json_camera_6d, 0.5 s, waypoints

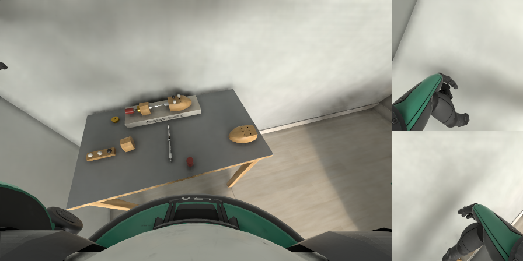R 167 -315 220, -90 -15 42, 42 -58 70, 96, tips 15 -12 123, 21 106 124, 4 106 125, -13 107 122, -28 104 102. L -453 -173 294, 63 -44 64, 56 83 0, 44, tips 15 -7 124, 16 -88 125, 6 -44 75, -10 -41 66, -21 -39 60. Base. Head 0 54. Camera 1392, 0 -55 -83
{"right": {"position": [0.167, -0.315, 0.220], "rotation": [-0.135, -0.801, -0.584, 0.424, -0.579, 0.697], "gripper": 0.096, "thumb": [0.015, -0.012, 0.123], "index": [0.021, 0.106, 0.124], "middle": [0.004, 0.106, 0.125], "ring": [-0.013, 0.107, 0.122], "little": [-0.028, 0.104, 0.102]}, "left": {"position": [-0.453, -0.173, 0.294], "rotation": [0.530, -0.357, -0.769, 0.564, 0.826, 0.005], "gripper": 0.044, "thumb": [0.015, -0.007, 0.124], "index": [0.016, -0.088, 0.125], "middle": [0.006, -0.044, 0.075], "ring": [-0.010, -0.041, 0.066], "little": [-0.021, -0.039, 0.060]}, "base": [0.000, 0.000, 0.000], "head": [0.002, 0.951]}

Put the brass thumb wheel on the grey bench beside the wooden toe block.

{"right": {"position": [0.167, -0.315, 0.220], "rotation": [-0.135, -0.801, -0.584, 0.423, -0.579, 0.697], "gripper": 0.096, "thumb": [0.015, -0.012, 0.123], "index": [0.021, 0.106, 0.124], "middle": [0.004, 0.106, 0.125], "ring": [-0.013, 0.107, 0.122], "little": [-0.028, 0.104, 0.102]}, "left": {"position": [-0.448, -0.154, 0.388], "rotation": [0.854, 0.072, -0.515, 0.130, 0.930, 0.345], "gripper": 0.041, "thumb": [0.015, -0.009, 0.124], "index": [0.016, -0.085, 0.125], "middle": [0.006, -0.044, 0.074], "ring": [-0.010, -0.040, 0.066], "little": [-0.021, -0.039, 0.059]}, "base": [0.000, 0.000, 0.000], "head": [0.002, 0.950]}
